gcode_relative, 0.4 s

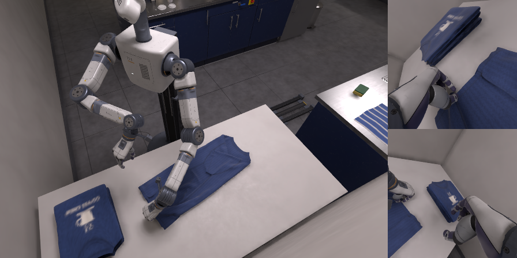R 526 162 257, 8 -1 -100, 99 -12 9, 29, tips 15 16 124, 15 77 126, 7 43 74, -10 41 66, -21 39 60. L 632 342 26, -4 4 -100, -77 64 6, 0, tips 15 -37 123, 16 -57 124, 7 -44 68, -10 -41 60, -22 -40 54. Base. Camera 790 669 1183, -52 -27 -81, -47 88 0

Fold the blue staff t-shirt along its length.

T1 G91 G1 X0.0 Y0.0 Z0.0 A0.0 B0.0 C0.0 S29.0
T2 G91 G1 X-0.1 Y0.0 Z1.8 A0.0 B0.0 C0.0 S11.2
T2 M100 (thumb) 0.4 3.2 -0.3
T2 M100 (index) -0.4 -4.0 -0.2
T2 M100 (middle) 0.1 1.8 4.6
T2 M100 (ring) 0.1 -0.2 0.6
